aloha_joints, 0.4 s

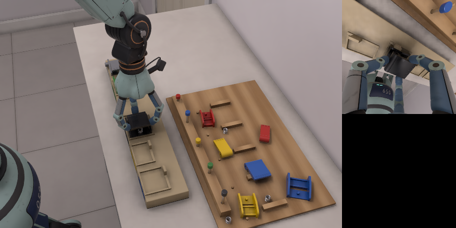R joints -18 15 127 -17 35 118, 344 86 74, 0 -13 -99, 7 -99 13, 53, tips 0 -33 146, 30 16 146, -31 18 146. Torso joints 280. Base. Camera 273 -580 794, 16 67 -73, 97 -23 0
[-0.320, 0.255, 2.214, -0.293, 0.606, 2.067, 0.37, 0.000, -0.033, 0.146, 0.030, 0.016, 0.146, -0.031, 0.018, 0.146, 0.280, 0.000, 0.000, 0.000]

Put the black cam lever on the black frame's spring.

[-0.308, 0.257, 2.216, -0.260, 0.595, 2.028, 0.27, 0.000, -0.030, 0.146, 0.023, 0.013, 0.144, -0.024, 0.015, 0.144, 0.280, 0.000, 0.000, 0.000]
